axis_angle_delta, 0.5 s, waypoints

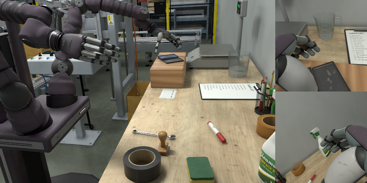R 495 -229 342, 74 52 -42, 62 -77 14, 114, tips 15 -24 137, 21 109 141, 4 109 141, -13 110 136, -28 111 118. L 606 465 180, 30 -43 -85, -88 -47 -8, 114, tips 15 32 133, 21 -117 136, 4 -117 137, -12 -118 132, -29 -118 113. Camera 777 -994 519, -23 90 -37, 97 22 -7

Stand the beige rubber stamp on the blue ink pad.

right position: 0.0 0.0 0.0; rotation: 0.74 -0.62 0.26 0.1
left position: 1.9 -20.1 1.6; rotation: -0.13 -0.09 -0.99 12.5; thumb: 0.0 0.1 0.0; index: 0.0 -0.1 0.0; middle: 0.0 0.0 0.0; ring: 0.0 0.0 0.0; little: 0.0 0.0 0.0
